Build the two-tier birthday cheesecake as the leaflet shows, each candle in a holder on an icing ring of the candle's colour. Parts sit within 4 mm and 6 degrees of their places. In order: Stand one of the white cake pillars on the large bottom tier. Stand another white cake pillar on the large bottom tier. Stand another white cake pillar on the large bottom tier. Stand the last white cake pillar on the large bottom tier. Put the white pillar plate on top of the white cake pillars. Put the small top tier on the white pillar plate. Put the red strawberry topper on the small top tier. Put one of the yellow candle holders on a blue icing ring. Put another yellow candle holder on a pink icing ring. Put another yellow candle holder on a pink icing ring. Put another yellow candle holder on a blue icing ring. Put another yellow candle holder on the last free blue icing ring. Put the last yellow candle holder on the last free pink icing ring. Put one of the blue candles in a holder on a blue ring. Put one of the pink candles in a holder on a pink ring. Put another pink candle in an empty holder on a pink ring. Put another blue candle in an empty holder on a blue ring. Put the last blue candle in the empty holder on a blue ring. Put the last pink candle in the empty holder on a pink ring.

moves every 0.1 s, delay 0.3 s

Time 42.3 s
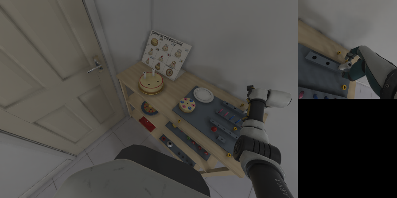C553 R660648341500600500576501565039t515520624i523574625m507574625r490540566l479539560e587601266

hold
Ri500496500m500495500
Rt500504500i500496500m500494500
Rt500504500i500496500m500495500
Rt500504500i500496500m500494500
Rt500504500i500496500m500494500
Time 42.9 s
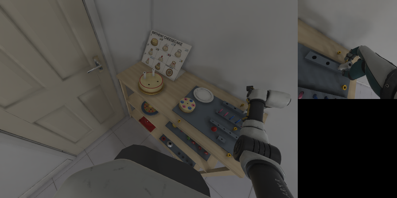C553 R660648341500600500576500565030t515525624i523570625m507569625r490540566l479539560e587601266

Rt500504500i500496500m500494500
Rt500504500i500496500m500494500
Rt500499500i500496500m500499499
R498497499i500496500
R498493499i500495500
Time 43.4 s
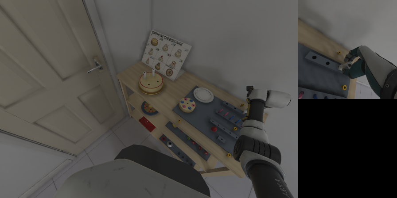C553 R660648341500600500576500565018t515530625i523564625m507561626r490540566l479539560e587601266

R498486499i500495500
R496474499500499500500i500495500
R493466500500498500500i500495500
R486466504500497500500i500495500
R477471508500495500500t500503499i500498499
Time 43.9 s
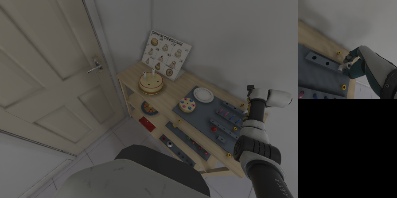C553 R660646341500600500576500565016t515529625i523558625m507561625r490540566l479539560e587601265

R467477512500492500500t500508498i499498499m500497499r500500499l500500499
R463481514500491500500t500511498i499498499m499496499r500500497l500500497
R467485512500492500500t500508499
R476489509500494500500i500497498m500495498r500500497
R487494505t500506498r500500497l501501498
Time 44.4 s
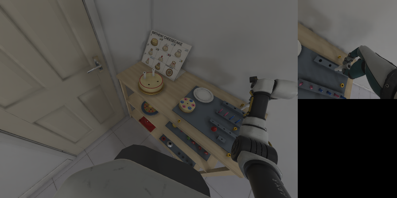C553 R651632344500600500571500570012t515530624i523553625m507560625r490540566l479539560e585603266

Rt500508498i499496499m500493498l501501498
Ri499497500r500500497l501501498
R499498499r500500497l500500498
Rt500509498m500493497l500500498
Rr500501497l500500498 B500501503
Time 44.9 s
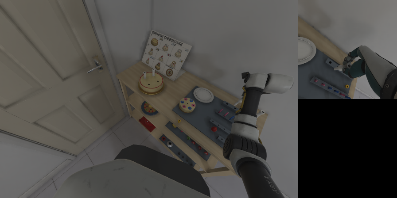C553 R641628348500600500565500576009t515532624i523551624m507560625r490540562l479540556e581604268

Rl500501498 B499506512
Rt501510497 B497513526
Rm499493497r499501499l500501499 B496519540
Rl500501499 B495524552
Rt500510497r500501499 B494529561
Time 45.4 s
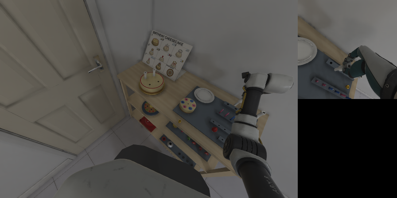C553 R641628348500600500565500576008t515532625i523551625m507560626r490541558l479541552e580604268

Rr500501499 B493534569
Rt500511497 B492535573
Rm500492497r500501499 B491536576
Rm500492496 B491535575
B492534572
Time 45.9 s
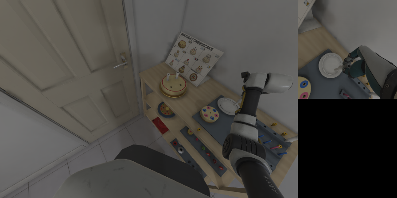C553 R640628348500600500565500576008t515533624i523551625m506560626r490542556l478542551e580604268

B493531566
B494528560
B495523549
B496517536
B498511522
